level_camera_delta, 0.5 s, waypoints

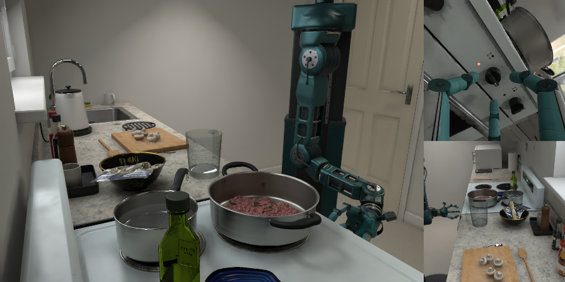R 328 467 776, -89 0 -45, -41 -42 81, 61, tips 0 -39 153, 34 19 152, -34 19 152. Camera 1312, 0 26 96, 100 0 0

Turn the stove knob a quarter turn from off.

R533496517503500502513t500493500i507504500m494504500
